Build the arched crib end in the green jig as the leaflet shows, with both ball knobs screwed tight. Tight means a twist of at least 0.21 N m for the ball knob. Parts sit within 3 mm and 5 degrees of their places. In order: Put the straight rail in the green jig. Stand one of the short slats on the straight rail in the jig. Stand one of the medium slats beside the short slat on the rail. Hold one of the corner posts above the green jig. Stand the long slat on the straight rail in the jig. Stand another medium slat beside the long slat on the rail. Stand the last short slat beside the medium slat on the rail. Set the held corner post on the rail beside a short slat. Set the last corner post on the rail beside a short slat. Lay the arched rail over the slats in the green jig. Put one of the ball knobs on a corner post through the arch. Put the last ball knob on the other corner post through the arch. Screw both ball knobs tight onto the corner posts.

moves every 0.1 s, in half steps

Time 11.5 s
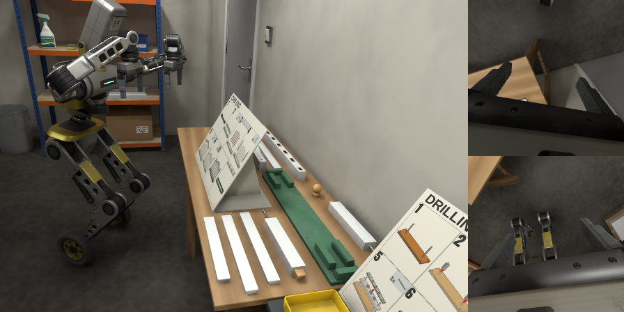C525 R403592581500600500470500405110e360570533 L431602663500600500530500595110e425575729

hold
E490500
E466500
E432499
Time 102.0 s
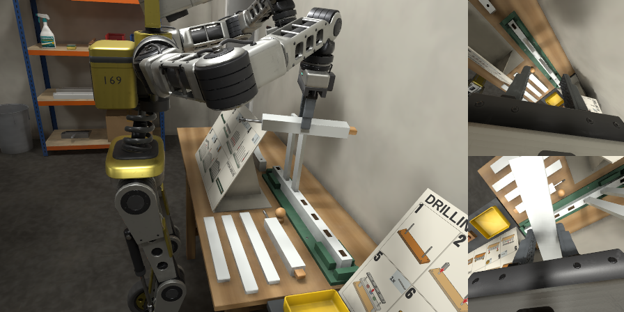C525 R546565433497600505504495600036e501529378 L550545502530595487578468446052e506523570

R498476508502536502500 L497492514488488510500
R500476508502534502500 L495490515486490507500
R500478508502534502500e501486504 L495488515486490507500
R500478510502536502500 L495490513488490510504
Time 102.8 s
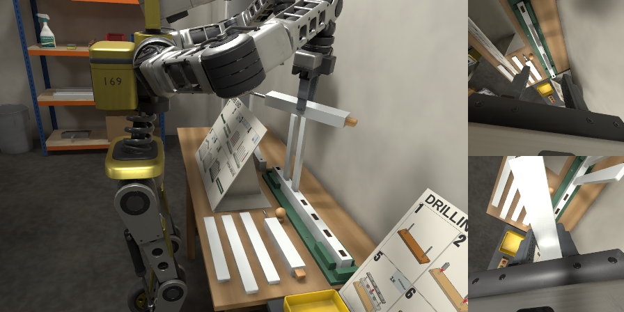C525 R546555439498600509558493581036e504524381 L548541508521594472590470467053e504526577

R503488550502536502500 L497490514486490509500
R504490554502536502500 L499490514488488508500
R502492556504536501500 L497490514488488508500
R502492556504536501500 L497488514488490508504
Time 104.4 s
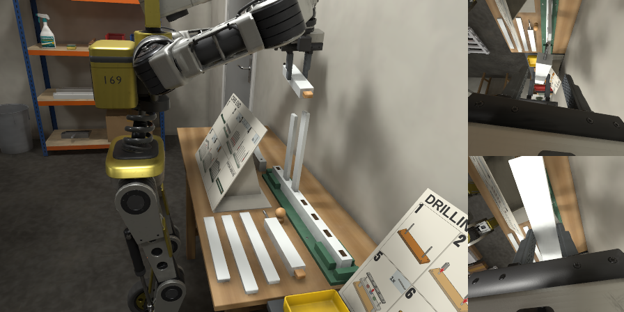C525 R549549489505599513599494511036e523508414 L545532520513581443599489507056e498533591

R502500537 L498494508493494503500
R500500518
hold
hold
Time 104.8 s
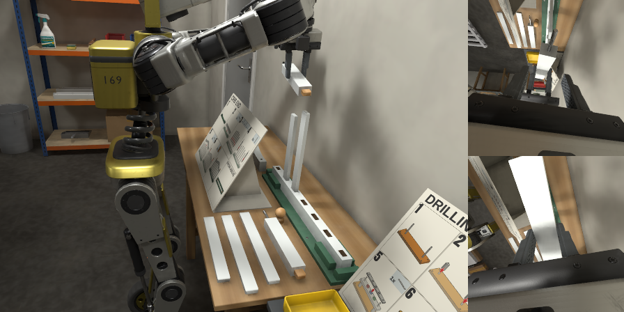C525 R549549494505599513599494511036e525507419 L545531521513579441599491510056e497533592

R500498498
E498497
E487481
E468452
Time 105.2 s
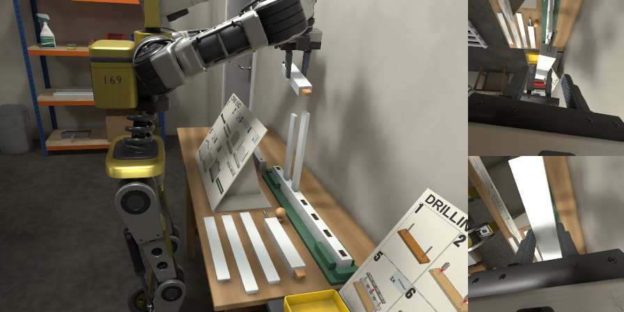C525 R549549494505599513599494511036e525507419 L545531521513580441599491510056e497533592

E447421
E434403
E435404
E451428
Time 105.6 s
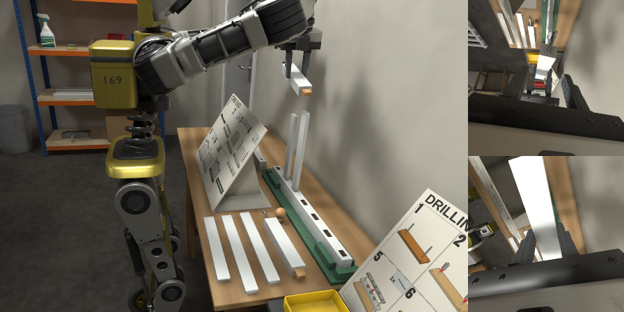C525 R549549494505599513599494511036e525507419 L545531521513580441599491510056e497533592

hold
hold
hold
hold
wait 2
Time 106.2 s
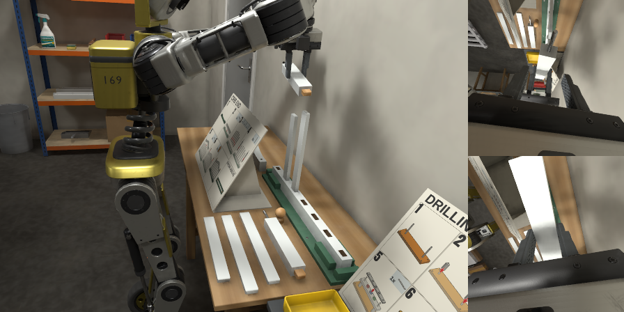C525 R549549494505599513599494511036e525507419 L545531521513580441599491510056e497533592

hold
L501508496
L503518490500500500503
L505534479
L507544473498500498495
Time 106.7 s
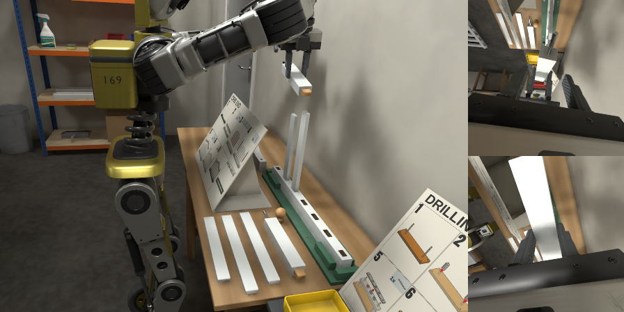C525 R549549494505599513599494511036e525507419 L545534520513580441599491510059e498535592

L508546471
L507542473500500498500
L507534475
L505528479
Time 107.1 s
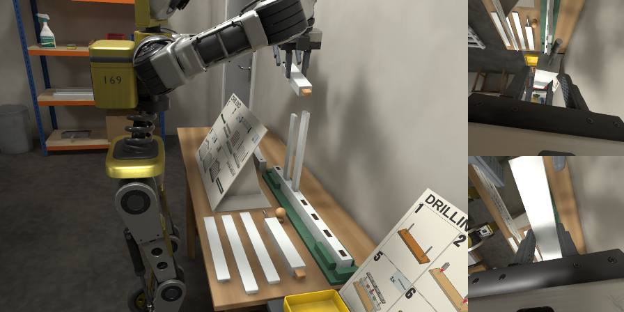C525 R549549494505599513599494511036e525507419 L547544513514579440599490510054e499540590

L504520485
L501514490
L501506494
hold
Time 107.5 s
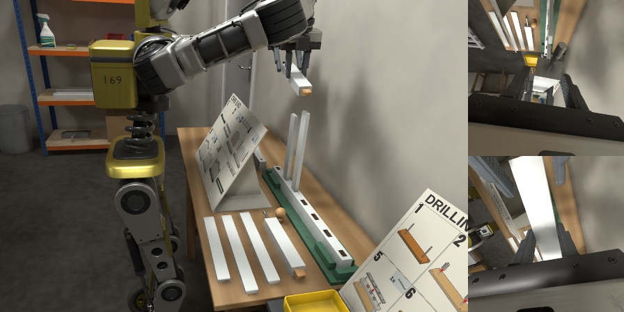C525 R549549494505599513599494511036e525507419 L547547510514579440599490510054e499542589

hold
hold
L500500502500500500460
L500500500500500500460
L500500500500500500460
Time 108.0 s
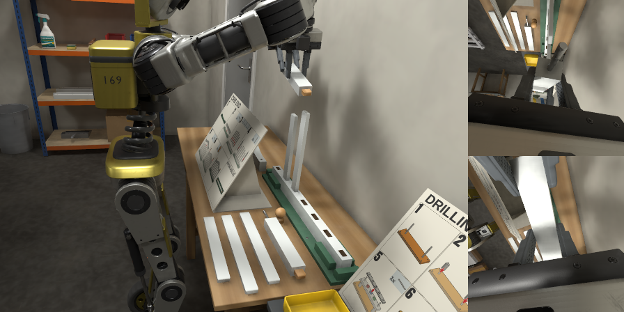C525 R549549494505599513599493511036e525507419 L547547511514579440599490510035e499542589

L500500500500498500490
L500500500500498500490
L500500500500500500490
hold
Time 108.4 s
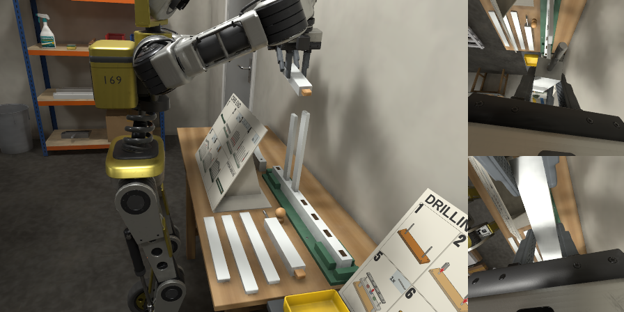C525 R549549494505599513599494511036e525507419 L547547511514579440599490510035e499542589

hold
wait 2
R500500500500500500521
hold
hold
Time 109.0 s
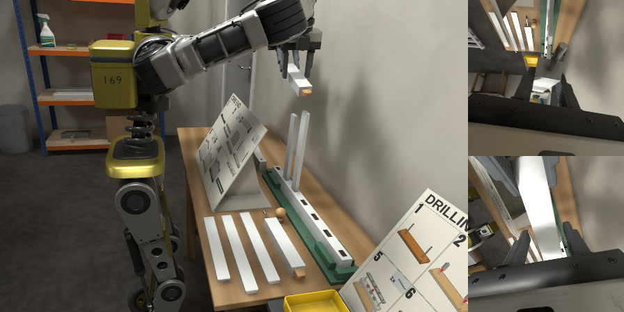C525 R549549494505599514599494511057e525507419 L547547511514579441599490510035e499542589

hold
hold
hold
R500484498 L498500512
R497470492 L495500527
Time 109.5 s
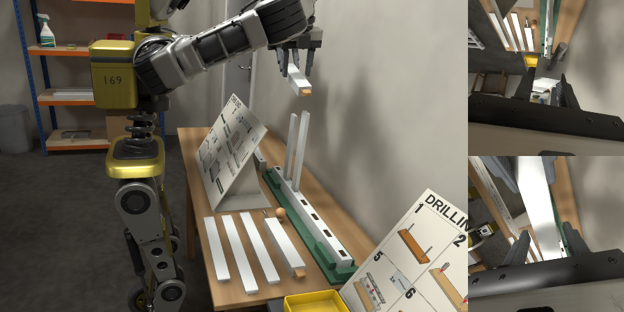C525 R549548493505599513599494511057e524507419 L547547511514579441599490510035e499542590

R493470475502500502500 L490504544500500498500
R490482455504498501503 L485506554503504496500
R488500439506496503500 L487508552509508495500
R487514431509494505495 L488508544515512492500
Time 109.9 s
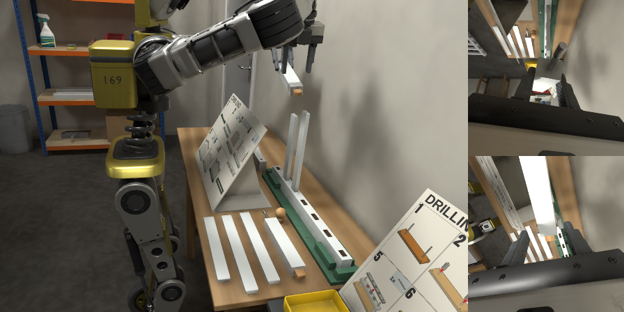C525 R547544485504599516599494512060e521508410 L545548522515581443599487507035e494543596

R488524425509494505500e467532422 L490510534521518487500
R488530421509494505500 L492510527524520485500
R483530419509494505500 L491510523524522485500
R481530420509496505500 L493508523524522485500
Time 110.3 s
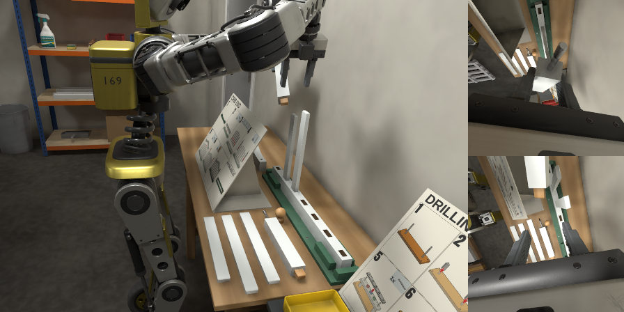C525 R544550466499597524599497516054e514516393 L543551529516589456596476487035e493541598

R483530419509496505500 L493510523526522484500
R485532419509494505497 L493510525526520482500
R484534421509494505507 L495508525524520483500
R482536424509496505500 L495510525524522485500
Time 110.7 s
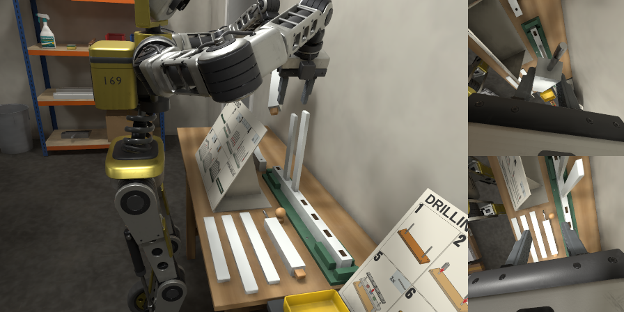C525 R541557451495595530598499520051e502526380 L541553533521593469590469470035e492538599

R480542428511496505500 L495510523526522484500
R481548432511496505500 L495510521526522484500
R478554440513498504500 L498512514524522485500
R477558447513500504503 L499514508524522485500
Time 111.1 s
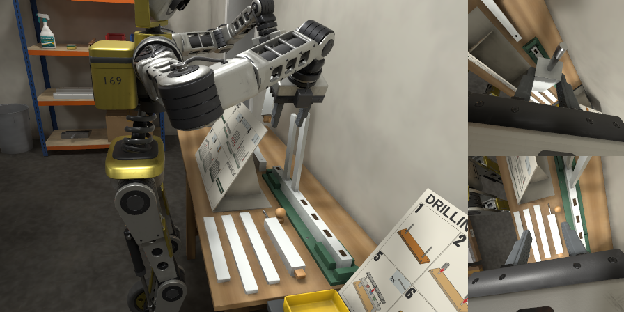C525 R536568436491591540598500522054e488536371 L541556538529594485578467447035e490537600

R475564449514500502500 L502518502526520484500
R473566449514500502494 L504518497526522482500
R473566449515500504500 L504520497524522483500
R473564451513500504500 L504520497524522485500
